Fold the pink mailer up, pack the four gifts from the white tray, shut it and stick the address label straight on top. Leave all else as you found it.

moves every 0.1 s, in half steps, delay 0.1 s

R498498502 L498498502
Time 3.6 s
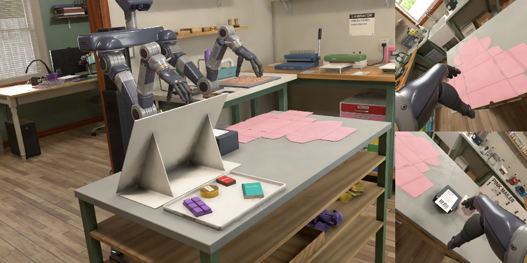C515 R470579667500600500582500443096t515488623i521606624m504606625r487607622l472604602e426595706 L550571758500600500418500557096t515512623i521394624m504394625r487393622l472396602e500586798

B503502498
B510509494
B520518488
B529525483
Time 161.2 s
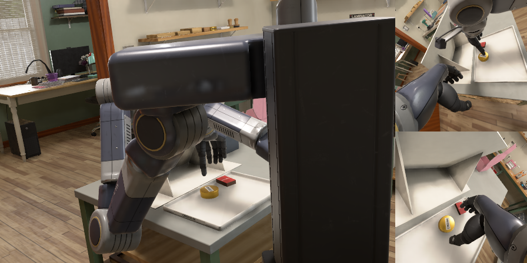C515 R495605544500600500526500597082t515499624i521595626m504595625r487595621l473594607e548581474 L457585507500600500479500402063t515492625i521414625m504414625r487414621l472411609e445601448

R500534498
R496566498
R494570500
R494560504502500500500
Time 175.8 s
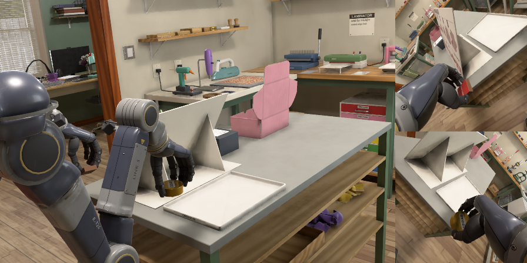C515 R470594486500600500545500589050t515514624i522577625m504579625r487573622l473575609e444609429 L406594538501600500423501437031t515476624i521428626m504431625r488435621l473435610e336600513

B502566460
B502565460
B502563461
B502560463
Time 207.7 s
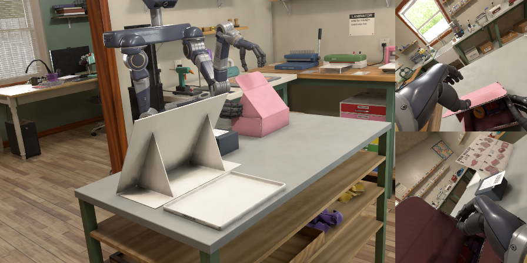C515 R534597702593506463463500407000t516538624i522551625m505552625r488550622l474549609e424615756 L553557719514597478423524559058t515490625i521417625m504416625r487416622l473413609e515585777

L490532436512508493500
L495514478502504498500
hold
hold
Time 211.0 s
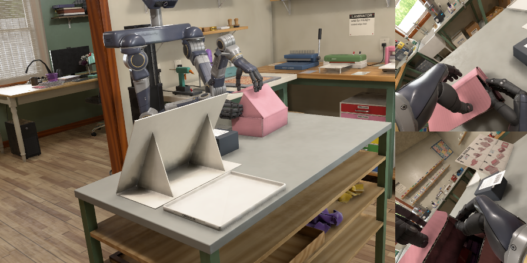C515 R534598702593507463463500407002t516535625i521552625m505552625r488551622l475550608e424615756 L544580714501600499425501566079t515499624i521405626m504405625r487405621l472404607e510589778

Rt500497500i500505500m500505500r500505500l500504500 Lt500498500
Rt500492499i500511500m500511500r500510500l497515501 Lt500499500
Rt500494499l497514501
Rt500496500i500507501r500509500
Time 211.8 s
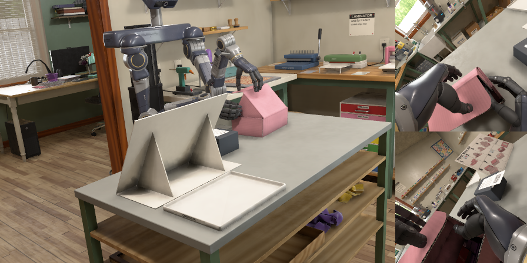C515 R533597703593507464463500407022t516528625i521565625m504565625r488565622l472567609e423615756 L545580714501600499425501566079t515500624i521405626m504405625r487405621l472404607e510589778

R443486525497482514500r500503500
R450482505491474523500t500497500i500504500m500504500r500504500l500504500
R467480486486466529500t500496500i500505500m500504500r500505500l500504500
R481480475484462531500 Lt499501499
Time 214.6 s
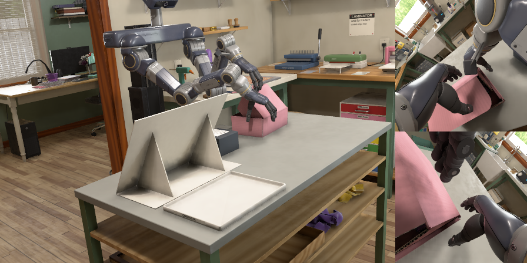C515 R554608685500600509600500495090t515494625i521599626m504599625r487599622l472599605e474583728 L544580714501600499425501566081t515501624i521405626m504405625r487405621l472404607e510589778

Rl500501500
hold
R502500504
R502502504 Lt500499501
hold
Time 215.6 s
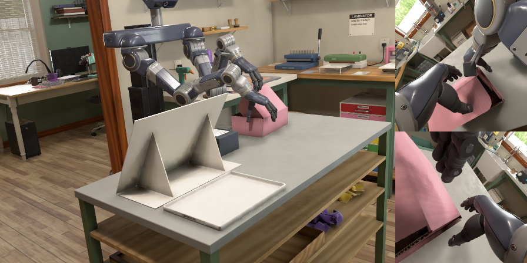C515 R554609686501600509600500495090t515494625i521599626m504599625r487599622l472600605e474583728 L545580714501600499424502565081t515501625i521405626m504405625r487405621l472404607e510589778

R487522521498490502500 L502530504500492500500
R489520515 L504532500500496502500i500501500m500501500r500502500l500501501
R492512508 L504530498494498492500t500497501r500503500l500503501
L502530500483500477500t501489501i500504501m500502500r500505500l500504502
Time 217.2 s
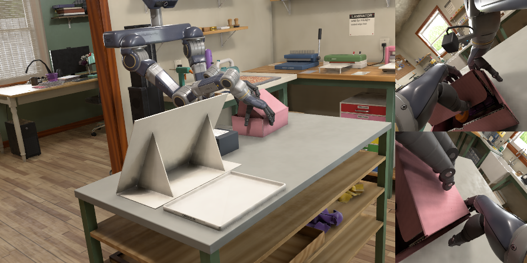C515 R552613689499600509600501500091t515494625i521601625m504599625r487599622l472600605e472587730 L545596715539587469431550553067t515493625i521412626m504411625r487414621l472412609e497611807

Ri500497500 Lt500495500i500502500m500502500r500503500l500502500
Li500502500m500502500
Lt501494500i500503500m500502500r500502500l500502500
Lm500502500r500502500
Lt501494500m500502500l500502500
L498500502502500502500i500503500m500502500r500502500
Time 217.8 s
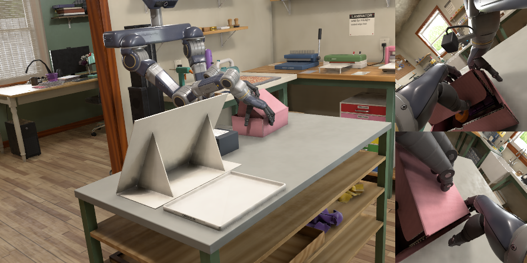C515 R552614689499600509600501500090t515494625i521599625m504599625r487599622l472600605e472587730 L545596715539587469431550553062t515491625i521415626m504414626r487417621l473416609e497611808

L496500502502500504500t500494500m500502500r500501500
Ri501499501 L494502502502500504500l500501500
L492506504
L492508504m500503499
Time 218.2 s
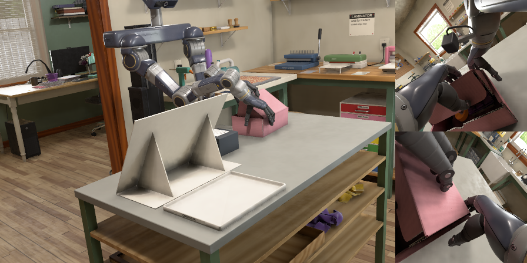C515 R552614689499600509600501500090t515494625i521599625m504599625r487599622l472600605e472587730 L544596715537588471430547554061t515490625i521415626m504414626r487416621l473417609e497610807

L492508504502500502500
L488508509506500508500t500497500i500502500m500501500r500501500
Ri500499500 L479508515511500513500t500501500i500499500m500500501r500499500
L477506517513500517500t500502500i500499500m500498501r500498500l500498500
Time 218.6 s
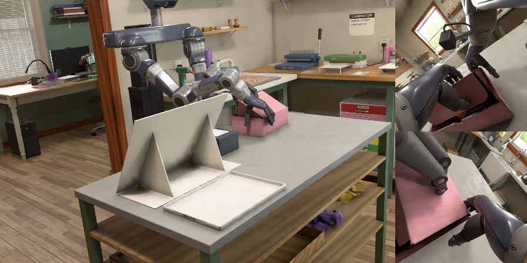C515 R552613689499600509600501500090t515494625i521598626m504599625r487599622l472600605e472587730 L543598716535590473429544555061t515490625i521415626m504414625r487417621l473418609e497610807

Ri499501499 L483500515515500519500t500502500i500498500m500498500r500497500l500497500
R498482492500500498500 L487504511513500515500
R493456476 L488518509507500510500t500503500i500498500m500499500r500498500l500497500
R478440471498504492500t500504500i500495500m500495500r500496500l500499501 L488528509502500504500t500512500i500489500m500490500r500488500l500490497
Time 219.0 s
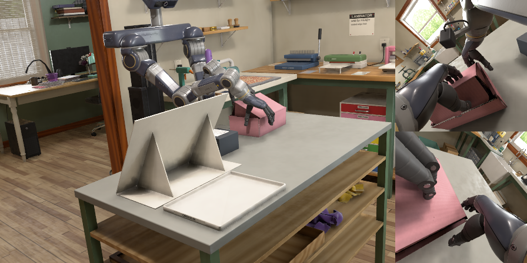C515 R552612688500600509600500500090t515494625i521598625m504599625r487599622l472600605e472586730 L539599719524595482424530558067t514492625i521411626m504410626r487413621l473415609e498609803

R455442477495510484500 L488532509t500512500i500488500m500489500l500489497
R431456486493514474500t500510499i500489500m500489500r500489500l500492504e470546528 L490532507t501509499i500488499m500489499r500490500
R415470493492518466500t500510499i500495500m500495500r500496500l500490504 L492534504t501504499l500496499
R400486500490524461500t500510500i500489500m500489500r500490500l500489503 L496532502l500497499
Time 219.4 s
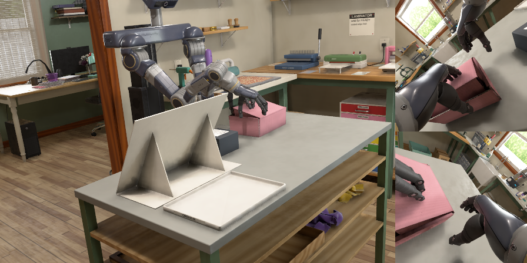C515 R543600683513599505599488493078t515499625i521592625m504593625r487594622l472596606e469590731 L536605721522596482424529558092t514504625i521397625m504398625r487402622l472403606e496611807

R386498502487526455500t500510500i500495500m500495500r500490500l500494501 L498526500t500501500i500498499m501501500
R384506503487526453500t500510500i500489500m500489500r500488500l500492499 L500520500m501502500
R394510498488524457500t500502500i500499500m501500500r500494500l499498498e364562568 L500512502i500503500m501503501
R403514493488524459500t501506500i500496500m500498500r500495500l499497498e353544560 L500508502i500500499m501504501
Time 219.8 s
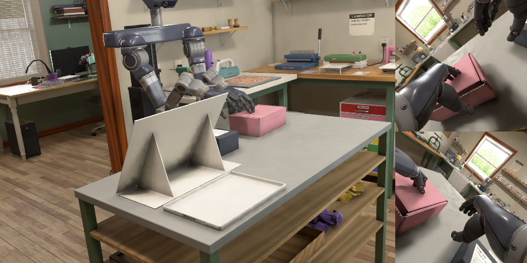C515 R521598682544589490586455478055t515512624i521582625m504583625r487582622l473582611e445609745 L536610721522596482424528558095t515506624i521396625m504396624r487400622l472401605e495612810

R417520491490522463500t500503500i500495500m500495500r500495500l499503499e347524549 Lm501506501
R427524486492518464500t500509500i500495500m500489500r500495500l500495500e352504534
R433526484492518466500t500504500i500495500m500495500r500495500l500494500e365490528 Li500498498m501507501
R437528484492518470500t500504500i500495500m500495500r500494500e391482526 Li500498498m501508502
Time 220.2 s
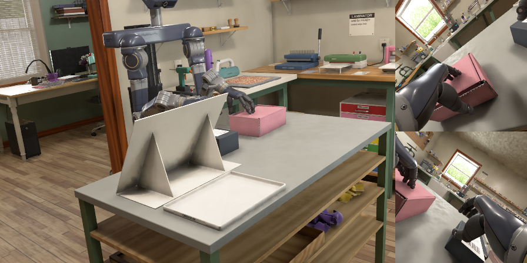C515 R503601679566571475565430471044t515518624i521576625m504577625r487575622l472580609e412615756 L536610721523596482424529558094t515506624i521398625m504396624r487400622l472401605e495612811

R443528485493516474500t500503500i500495500m500496500r500496500l500495500e427480528 Li500497497
R449530487495514476500t500504500i500495500m500495500e464486534 Li500495497m501509502
R453530487495514478500i500498500m500499500e492492540 L498508502i500499497m501510501
R457524488495514478500t501510498i500495499m500498499 Li500503501
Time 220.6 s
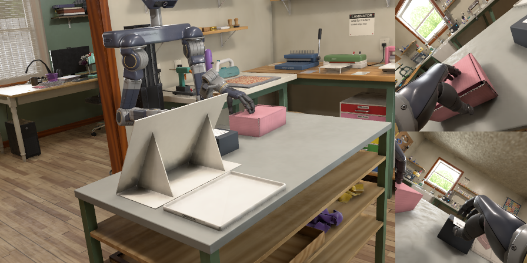C515 R490607676575555463545417468033t515522624i521571625m504570625r488570622l472573609e395611763 L536610721523596482424529558094t515506624i521396624m504397625r487400622l472401605e495612811

R474512493495508486500t500502500i500498500m500499500 Li500505502m500511501
R490502499t500499500i501500500m500499500 Li500504502m500511501
Lm500512501
R500500502500500500500i500502500 Lm500513501
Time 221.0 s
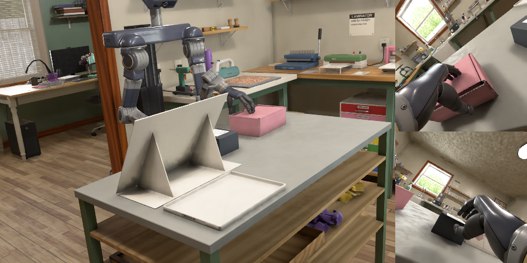C515 R484610673578546457534412468027t515527624i521568625m504569625r488570622l472572609e396610768 L536610721523596482424530558093t515506624i521399625m504397625r487400622l472401605e495612811

hold
R500498502 Lm501514501
hold
Lm501514501
R508502496t500501500r500497500l500497500 Lm500514501
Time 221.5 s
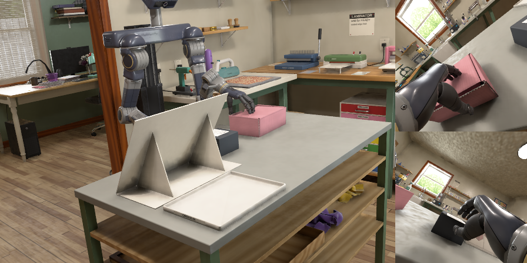C515 R484610673578546457534412468030t515525624i521570625m504569625r488570622l472572609e396610768 L536610721523595481424530558092t515506624i521400625m504399625r487400622l472401605e495612811

R521506483t500507499i500497500m500499500 Lm500514501
R527506474t500504500i500496500m500495500r500495500l500495500 Lm500514501
R527502476t500503500i500496500l500497500
R523498483t500499500i500498500m500498500r500497500l500497500 Lm500514500
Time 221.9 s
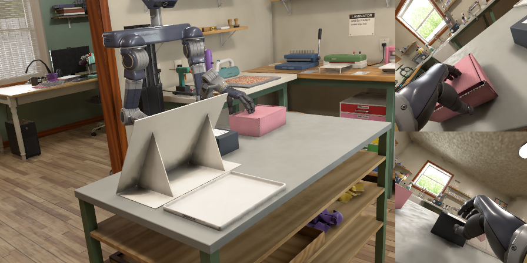C515 R488611670578546457535412468024t515529624i521567625m504568625r488567622l472569609e400612765 L536610721523595481424530558091t515506624i521400625m504400625r487400622l472401605e495612811

R521498487t500504500i500498500
R515498489t500501500i500498500m500499500
R506498496t500504499
Rt500499500m500498500
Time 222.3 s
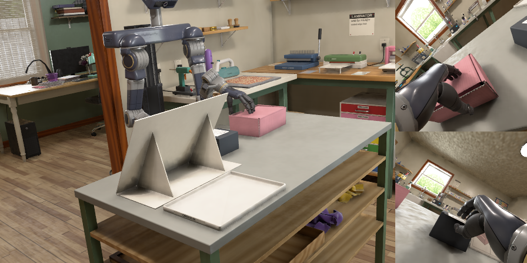C515 R493611666578546457535412468019t515531624i521564625m504565625r488564622l473566609e406614761 L536610721523595481424530558090t515506624i521400625m504401625r487400622l472401605e495612811

Rt500504499i500498499
Rt500500501i500497500m500497500r500496500l500497500 Lm501512501
Rt500502501i500496500m500495500r500494500l500495500
Rt500501501l500495500
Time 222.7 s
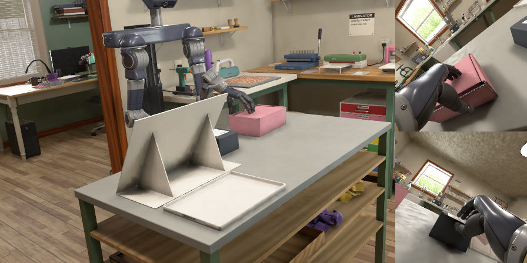C515 R493611666578546457535412468014t515533624i521562625m504562625r488562622l473564609e406614761 L536610721523595481424530558090t515506624i521400625m504401625r487400622l472401605e495612811

Rt500504500i500496500m500495500r500494500l500495500
Rt500505500i500496500m500495500r500494500l500495500
Ri500496500m500495500r500494500l500495500 Lm500511501
Rt500504500i500496500m500499500r500499499l500495500
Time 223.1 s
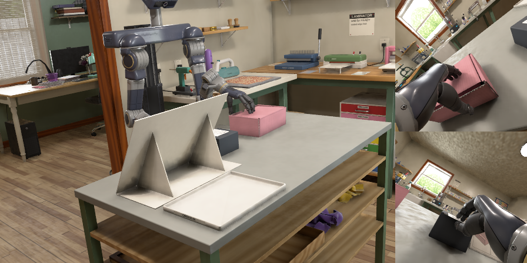C515 R493610666578546457534412468005t515536624i521557625m504556626r487556622l472558609e406614761 L536610721523595481424530558090t515506624i521400625m504401625r487400622l472401605e495612811

Rt500505500i500496500m500501500l500496500
Rt500500499i500495500
Rt500503499i500499500m500497499r500498499l500497500
Rt500509497i500496498m500494498
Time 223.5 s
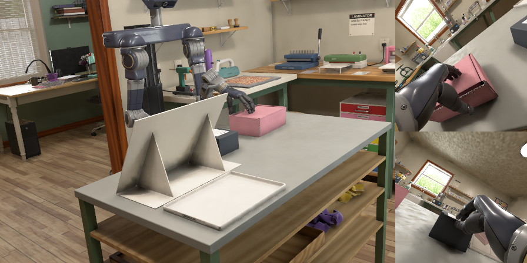C515 R493610666578546457534412468003t515538625i521554626m504557626r487556622l473553609e406614761 L536610721523595481424530558090t515506624i521400625m504401625r487400622l472401605e495612811

Rt501517494i500494496m500494498
Rt501517493i499492496 Lm500511501
R500500500t501515494i499491496m501493497r501498499 L506496506504506504500t500495500i500507500m500508500r501505500l500502501
R500496496r501497499 L519468509506516504500m500506500
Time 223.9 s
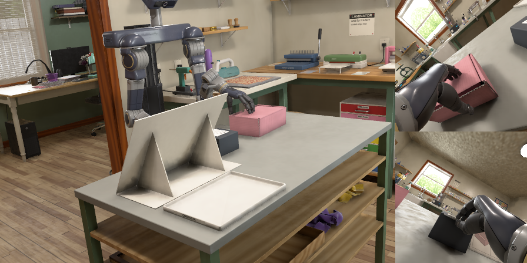C515 R493610666578546456534411469000t515542623i521554625m504556626r487556622l472552609e406614761 L536610721523596481425530559090t515506624i521400625m504402625r487401622l472401605e495612811

R500488494l500499500 L533450512508528504500t500489500i500513501m500510500r500512500l500508503
R501476490t501512495m500494497 L543450516508540504500t500489500i500512500m500506500r500512500l500508503
R503462488 L549460517508548504500t500489500i500513500m500512500r500512500l500507503
R505450490i499491497m500496498 L555466517510554501500t500489500i500511500m500512500r500512500l500512501
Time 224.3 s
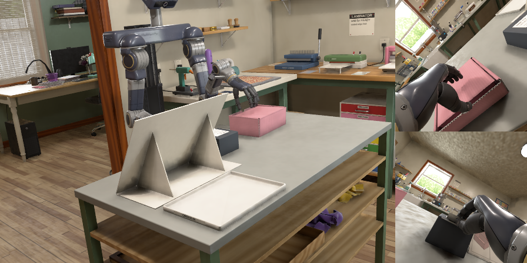C515 R494606665578546457535412468000t516543623i521553625m504553625r488553621l472551609e407614760 L544601724516597483441523577064t515494625i521416625m504413626r488414622l473409608e500610807

R505446490498502496500 L557474517510558501500t500490500i500512500m500512500r500512500l500514501
R507444490494500492500 L557480519510560501500t500490500i500512500m500513500r500512500
R506446492489500489500 L557486521510560501500t500491500i500512500m500513500r500512500l500510500
R502450496487500487500 L559492519510558503500t500490500i500505500m500508500r500510500l500511500
